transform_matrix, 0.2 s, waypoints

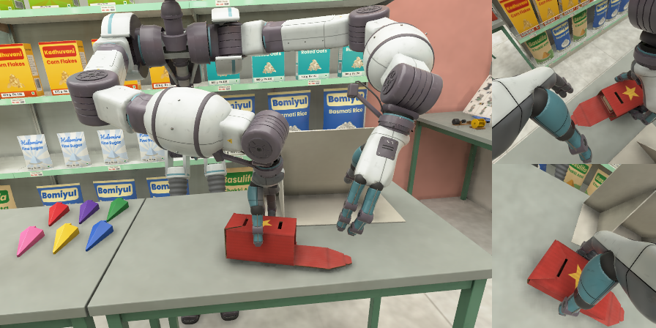R 659 233 62, 29 -8 -95, -92 24 -30, 91, tips 21 0 154, 30 111 155, 6 112 155. L 715 417 157, -41 -22 -88, -88 36 32, 119, tips 21 14 152, 30 -130 153, 6 -131 155. Base. Camera 1286 174 463, -94 4 -34, 7 100 -6
right matrix: -0.257 -0.922 0.290 0.659 -0.966 0.243 -0.084 0.233 0.007 -0.302 -0.953 0.062; gripper: 0.091; thumb: 0.021 0.000 0.154; index: 0.030 0.111 0.155; middle: 0.006 0.112 0.155
left matrix: -0.249 -0.876 -0.413 0.715 -0.906 0.361 -0.219 0.417 0.342 0.320 -0.884 0.157; gripper: 0.119; thumb: 0.021 0.014 0.152; index: 0.030 -0.130 0.153; middle: 0.006 -0.131 0.155
base: 0.000 0.000 0.000

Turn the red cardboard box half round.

right matrix: -0.258 -0.933 0.252 0.661 -0.966 0.251 -0.062 0.231 -0.006 -0.259 -0.966 0.065; gripper: 0.075; thumb: 0.021 0.012 0.155; index: 0.030 0.099 0.155; middle: 0.006 0.108 0.155
left matrix: -0.249 -0.876 -0.413 0.715 -0.906 0.361 -0.219 0.417 0.341 0.320 -0.884 0.157
